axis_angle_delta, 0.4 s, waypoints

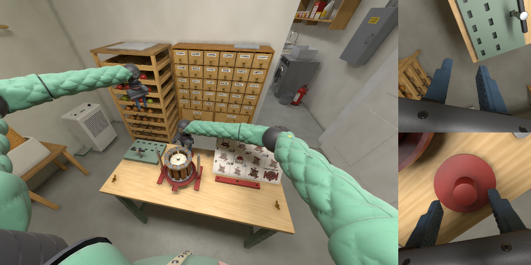R 755 218 71, 0 0 -100, 49 87 0, 59. L 819 505 352, 0 0 -100, -81 58 0, 32. Camera 149 22 802, 73 12 -67, 17 -99 0

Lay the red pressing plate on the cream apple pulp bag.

right position: 0.1 0.0 -4.5
left position: 0.0 0.0 0.0
